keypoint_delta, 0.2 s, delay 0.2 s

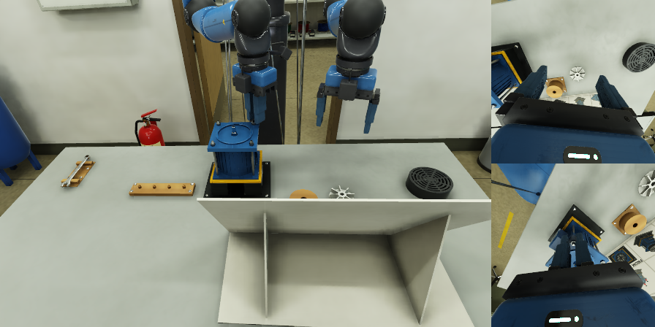R 3 353 623, 0 100 0, 71 0 -71, 15. L 202 356 573, 0 100 0, 92 0 -38, 94. Camera 525, -4 63 78, 100 6 0

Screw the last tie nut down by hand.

R497500502492499488508499512
